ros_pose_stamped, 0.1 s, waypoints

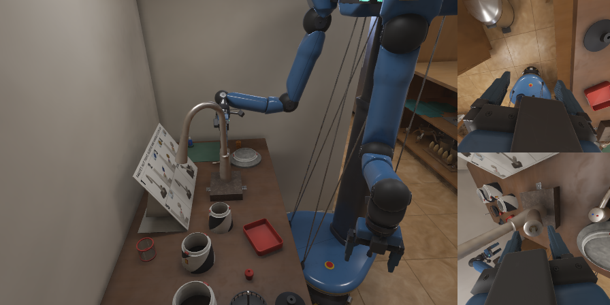R 515 -197 174, 20 68 -71, -20 -68 -71, 56. L 331 520 146, 0 0 -100, 78 -62 0, 94. Base. Camera 803 867 780, -24 -82 -51, -95 30 -4
right_pose: {position: {x: 0.5150, y: -0.1969, z: 0.1740}, orientation: {x: -0.914, y: 0.133, z: -0.055, w: 0.380}}
right_gripper: {position: 0.0561}
left_pose: {position: {x: 0.3312, y: 0.5201, z: 0.1462}, orientation: {x: -0.901, y: -0.435, z: 0.001, w: 0.000}}
left_gripper: {position: 0.0940}
base: {forward: 0.0000, left: 0.0000, turn_left: 0.000}

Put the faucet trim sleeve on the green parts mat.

right_pose: {position: {x: 0.5154, y: -0.1954, z: 0.1728}, orientation: {x: -0.913, y: 0.132, z: -0.055, w: 0.381}}
left_pose: {position: {x: 0.3315, y: 0.5202, z: 0.1463}, orientation: {x: -0.903, y: -0.430, z: -0.001, w: 0.001}}
base: {forward: 0.0001, left: -0.0001, turn_left: 0.000}
